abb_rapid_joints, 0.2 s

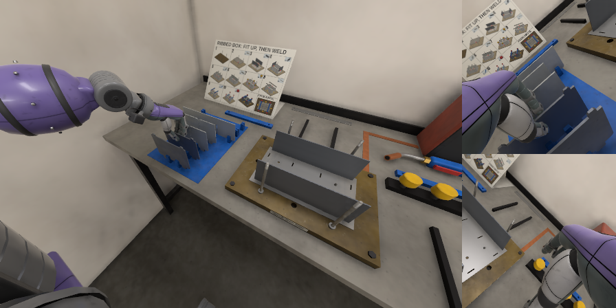R joints 106 67 -46 118 80 -88 29, 490 -251 251, 0 0 -100, 96 30 0, 72, tips 15 -12 123, 16 105 124, 6 44 74, -10 40 66. L joints 110 101 -87 119 81 -42 10, 438 408 92, 6 -1 -100, -98 19 -6, 1, tips 15 -38 124, 21 -57 125, 4 -52 126, -13 -51 121. Torso joints 373. Base. Camera 173 42 432, 60 36 -71, 52 -85 0
T_ROB_R: MoveAbsJ [106.1,67.0,-45.6,118.0,80.4,-88.1,29.2], vmax, fine, tool0;
T_ROB_R: g_MoveTo 71.5;
T_ROB_R: Set_thumb [15.3,-12.1,123.1];
T_ROB_R: Set_index [15.5,105.3,123.9];
T_ROB_R: Set_middle [6.0,43.6,74.4];
T_ROB_R: Set_ring [-9.8,40.4,66.1];
T_ROB_L: MoveAbsJ [109.8,100.9,-87.1,118.6,81.2,-42.5,10.4], vmax, fine, tool0;
T_ROB_L: g_MoveTo 1.3;
T_ROB_L: Set_thumb [14.8,-38.0,124.4];
T_ROB_L: Set_index [20.6,-56.7,125.2];
T_ROB_L: Set_middle [3.6,-51.9,125.8];
T_ROB_L: Set_ring [-12.7,-50.7,121.2];
Set_torso [372.9];
Set_base [0.0,0.0,0.0];

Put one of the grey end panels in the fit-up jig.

T_ROB_R: g_MoveTo 71.0;
T_ROB_R: Set_thumb [15.6,-11.3,123.3];
T_ROB_R: Set_middle [6.0,43.6,74.3];
T_ROB_R: Set_ring [-9.8,40.5,66.1];
T_ROB_L: MoveAbsJ [109.9,100.9,-86.9,118.7,81.4,-42.8,10.3], vmax, fine, tool0;
T_ROB_L: g_MoveTo 0.0;
T_ROB_L: Set_thumb [16.8,-56.0,116.8];
T_ROB_L: Set_index [20.1,-45.7,121.2];
T_ROB_L: Set_middle [4.6,-45.0,122.2];
T_ROB_L: Set_ring [-12.7,-48.7,121.2];
